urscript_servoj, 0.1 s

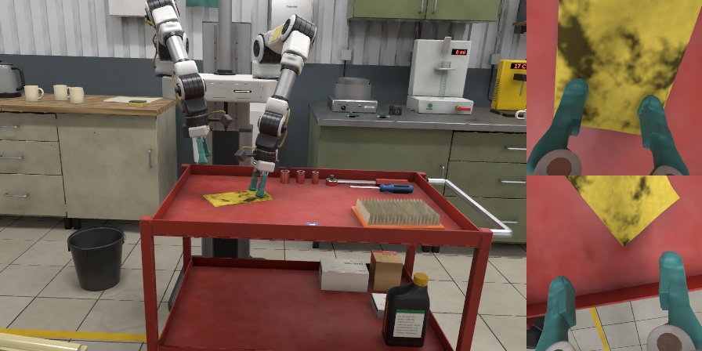R joints -4 62 21 78 -14 41 -68, 524 7 941, -1 17 -99, 100 3 0, 72. L joints 22 73 25 86 -31 24 -52, 509 156 843, 9 -19 -98, -92 -40 0, 44. Torso joints 782. Camera 1720 195 1252, -96 -2 -29, -3 100 3
servoj([-0.0685, 1.0783, 0.3679, 1.3614, -0.2403, 0.7069, -1.1785]) # right
rq_move(0) # right
servoj([0.3843, 1.2668, 0.4434, 1.5034, -0.5435, 0.4165, -0.9143]) # left
rq_move(99) # left
set_torso([0.782])

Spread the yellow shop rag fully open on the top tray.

servoj([-0.0686, 1.0789, 0.3678, 1.3600, -0.2403, 0.7079, -1.1787]) # right
servoj([0.4772, 1.3358, 0.5437, 1.4361, -0.5832, 0.4998, -1.1350]) # left
